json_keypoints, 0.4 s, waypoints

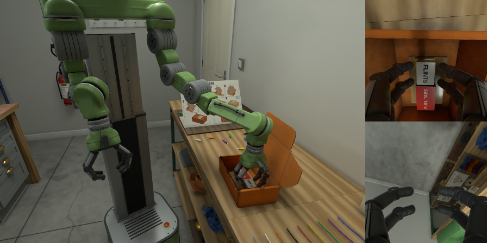R 478 -201 1059, 26 0 -97, 0 100 0, 39, tips 19 -28 131, 18 28 131, -18 28 131, -18 -28 130. L 626 275 908, 0 0 -100, -42 -91 -1, 46, tips 18 31 146, 18 -31 146, -18 -31 146, -18 31 146. Base. Camera 1016 -278 1464, -77 48 -42, 54 84 -2
{"right": {"points": [446.8, -201.2, 1175.3, 478.1, -230.8, 1059.4, 478.1, -171.5, 1059.4], "thumb": [18.8, -27.6, 130.7], "index": [18.4, 27.6, 130.6], "middle": [-18.4, 27.7, 130.6], "ring": [-18.4, -27.7, 130.4]}, "left": {"points": [625.4, 274.8, 1027.7, 611.9, 245.5, 907.5, 639.6, 305.3, 907.8], "thumb": [18.4, 30.7, 145.7], "index": [18.4, -31.2, 146.2], "middle": [-18.4, -31.5, 146.2], "ring": [-18.4, 31.1, 146.1]}, "base": [0.0, 0.0, 0.000]}

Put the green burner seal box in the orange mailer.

{"right": {"points": [446.6, -201.3, 1175.2, 478.1, -231.1, 1059.4, 478.1, -171.4, 1059.4], "index": [18.4, 28.2, 130.8], "middle": [-18.4, 27.9, 130.7], "ring": [-18.4, -27.9, 130.5]}, "left": {"points": [608.9, 274.6, 1165.8, 612.9, 243.1, 1045.3, 634.0, 306.5, 1048.0], "thumb": [18.4, 31.4, 146.7], "index": [18.4, -32.0, 146.1], "ring": [-18.4, 31.7, 147.0]}, "base": [-0.2, 0.0, 0.000]}
